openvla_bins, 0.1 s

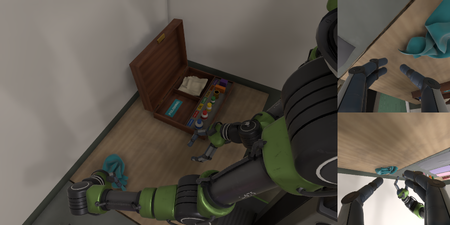R 97 148 906, -69 58 43, 26 76 -60, 45, tips 0 -32 145, 12 30 146, -12 32 147. L -189 298 899, 35 48 80, -23 -79 57, 26, tips 0 22 145, 12 -21 147, -12 -21 147. Base. Camera 983, -3 -61 -79

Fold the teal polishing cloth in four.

128 128 128 128 128 128 91 128 128 128 128 128 128 128 128 128 128 129 128 128 126 117 53 128 128 128 128 128 128 128 128 128 128 128 128
